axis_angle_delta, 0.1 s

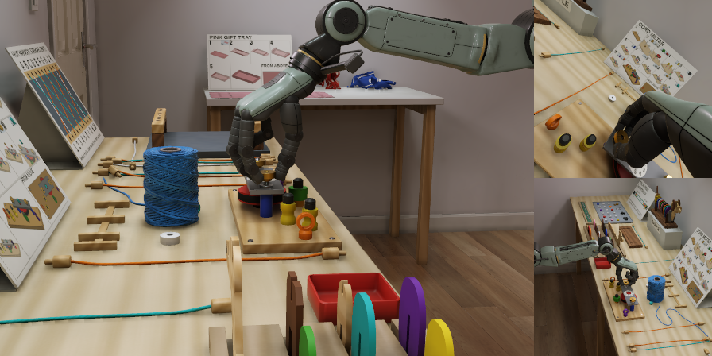R 597 128 90, 0 -1 -100, 95 31 0, 20, tips 18 36 148, 30 74 150, 8 76 150, -13 52 67. Camera 514 1228 318, 7 -97 -21, -100 -8 1

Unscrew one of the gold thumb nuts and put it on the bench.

position: 0.1 0.0 0.1; rotation: 0.04 -0.01 1.00 13.8; gripper: 0.5; thumb: 0.2 2.4 -0.8; index: -0.2 -1.1 -0.3; middle: 0.0 -1.3 -0.5; ring: 0.0 0.0 0.0
